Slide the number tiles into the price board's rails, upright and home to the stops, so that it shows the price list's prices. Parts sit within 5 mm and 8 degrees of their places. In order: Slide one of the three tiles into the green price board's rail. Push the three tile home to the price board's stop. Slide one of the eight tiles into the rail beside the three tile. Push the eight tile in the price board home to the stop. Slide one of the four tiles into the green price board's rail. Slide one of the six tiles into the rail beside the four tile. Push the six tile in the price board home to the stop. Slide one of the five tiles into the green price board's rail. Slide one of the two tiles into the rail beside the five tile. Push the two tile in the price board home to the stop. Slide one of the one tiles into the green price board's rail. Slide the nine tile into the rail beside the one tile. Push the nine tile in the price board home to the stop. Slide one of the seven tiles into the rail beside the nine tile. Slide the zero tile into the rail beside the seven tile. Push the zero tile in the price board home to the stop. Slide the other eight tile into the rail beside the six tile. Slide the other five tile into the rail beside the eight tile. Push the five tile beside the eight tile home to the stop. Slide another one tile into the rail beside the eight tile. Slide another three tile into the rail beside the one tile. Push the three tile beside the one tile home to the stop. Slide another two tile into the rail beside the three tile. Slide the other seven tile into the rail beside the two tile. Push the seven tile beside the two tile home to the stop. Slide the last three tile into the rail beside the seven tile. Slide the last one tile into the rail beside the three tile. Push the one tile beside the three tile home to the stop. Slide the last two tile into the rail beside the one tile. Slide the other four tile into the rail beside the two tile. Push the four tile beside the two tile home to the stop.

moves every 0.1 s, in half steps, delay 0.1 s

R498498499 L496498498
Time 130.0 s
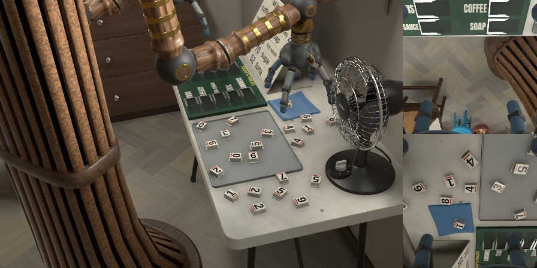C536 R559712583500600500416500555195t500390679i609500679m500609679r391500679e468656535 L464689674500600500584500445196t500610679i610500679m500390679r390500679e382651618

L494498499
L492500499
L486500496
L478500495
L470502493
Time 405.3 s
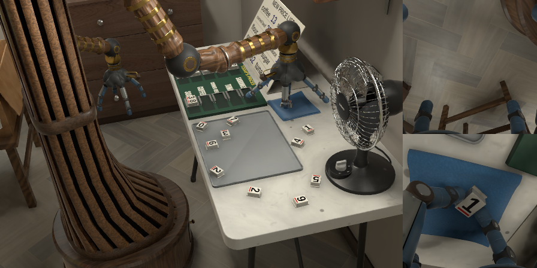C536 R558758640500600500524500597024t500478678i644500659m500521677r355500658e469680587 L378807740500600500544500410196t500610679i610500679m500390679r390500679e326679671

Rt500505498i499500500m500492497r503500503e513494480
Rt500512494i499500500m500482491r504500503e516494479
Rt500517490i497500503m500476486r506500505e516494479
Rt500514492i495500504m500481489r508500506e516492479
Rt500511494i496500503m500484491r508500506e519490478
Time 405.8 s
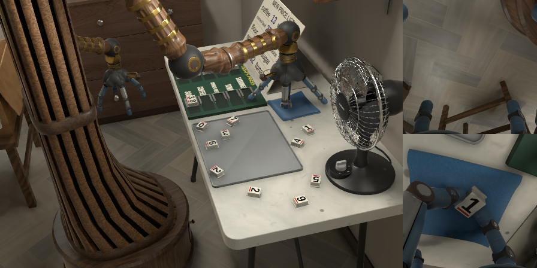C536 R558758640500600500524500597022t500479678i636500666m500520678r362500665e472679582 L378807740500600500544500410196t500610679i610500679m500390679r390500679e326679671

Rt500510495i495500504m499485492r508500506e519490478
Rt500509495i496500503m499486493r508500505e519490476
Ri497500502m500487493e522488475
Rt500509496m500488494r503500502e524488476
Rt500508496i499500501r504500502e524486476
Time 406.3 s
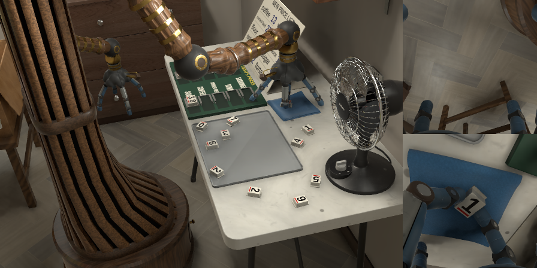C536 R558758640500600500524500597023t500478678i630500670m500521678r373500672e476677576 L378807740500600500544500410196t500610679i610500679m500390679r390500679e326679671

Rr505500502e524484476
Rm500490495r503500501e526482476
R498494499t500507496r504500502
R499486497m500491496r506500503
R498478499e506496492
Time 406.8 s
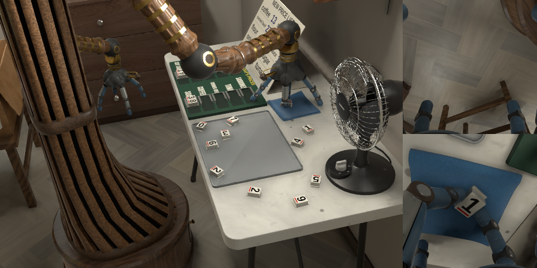C536 R558757640500600500524500597023t500478678i628500672m500521678r378500674e482673570 L378807740500600500544500410196t500610679i610500679m500390679r390500679e326679671

R498474499t500508496m500490495
R491476496r503500501
R480478491t500507497
R461478485500502500500
R443478481500506500500
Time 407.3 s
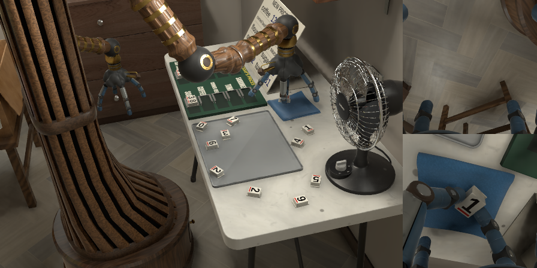C536 R554750638500600501525499597023t500478678i628500672m500521678r385500677e477676567 L378807740500600500544500410196t500610679i610500679m500390679r390500679e326679671

R434478482500518500500t500506497m500491496
R428480484497528501500m500492496
R435484489497534501500t500505498m500493497
R444488493499536502500e436522520
R452490494499536502500t500504498m500494497r498500499
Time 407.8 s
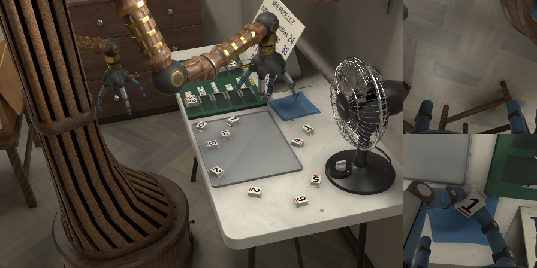C536 R538745635501600501546499589023t500478678i628500672m500521679r385500677e459684568 L377807740500600500544500410196t500610679i610500679m500390679r390500679e326679671

R457492494497536501500t500503498i503500498m500495497r497500498
R460494497497536501500i505500497m500496498r494500497
R461494500497536501500i506500495r492500496
R463494499497536501500t500505498i505500496m500493497r493500497
R463496499499534502500t500508496i500500499m500489494r498500499
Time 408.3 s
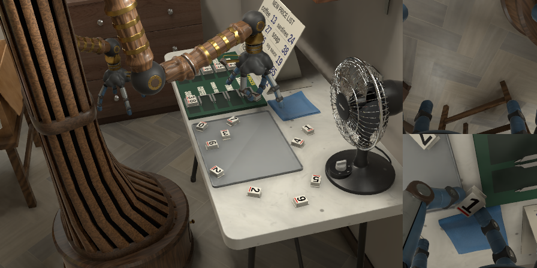C536 R526743634500600501575500566024t500478678i632500669m500522678r377500673e438689580 L378807740500600500544500410196t500610679i610500679m500390679r390500679e326679671

R465498500500534500500i493500504m500488494r504500502
R467498501498534499500i492500505m500489495r506500503
R467498501498534499500i492500505m500489495r506500503
R470498500498536499500i491500505e451496551
R469498501497536501500r503500501
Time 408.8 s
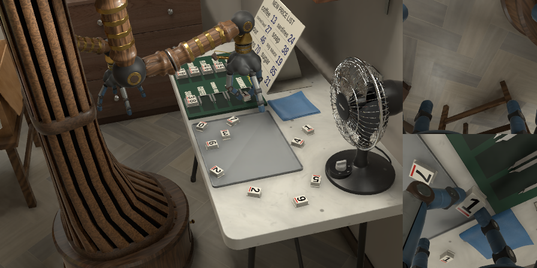C536 R517743634500600501593499537023t500479678i623500674m500521678r382500676e422688595 L378807740500600500544500410196t500610679i610500679m500390679r390500679e326679671

R471498502497534501500
R473498501500534500500t500506497i497500501m500490495
R473498501500534500500i497500501m500491495e457486547
R473498501500536500500i497500501
R472498503498536499500
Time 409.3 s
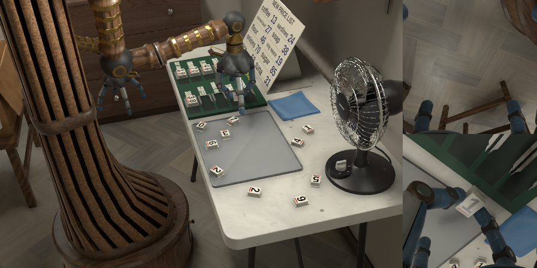C536 R511742635500600501600500507023t500478678i617500677m500521678r384500677e413686605 L378807740500600500544500410196t500610679i610500679m500390679r390500679e326679671

R472500503498534499500t500507497m500490495
R473500501500534500500t500508496m500488494
R474500504500534500500m500487494
R474500504500534500500m500488494
R475500502498534499500
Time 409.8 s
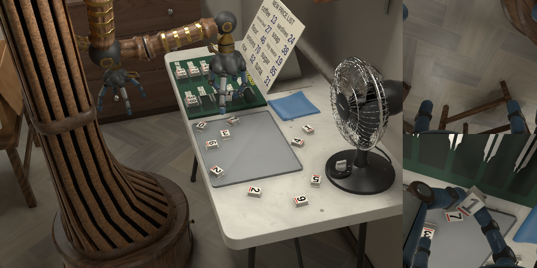C536 R504743636500600501596500473023t500479678i616500677m500521678r384500677e403681615 L378807741500600500544500410196t500610679i610500679m500390679r390500679e326679671

R477502503498534499500t500507497m500489495
R478502501500536500500m500490495e473476541
R478502501500536500500t500506497
R477502503500534500500m500492496
R477502503500534500500t500505498m500493497
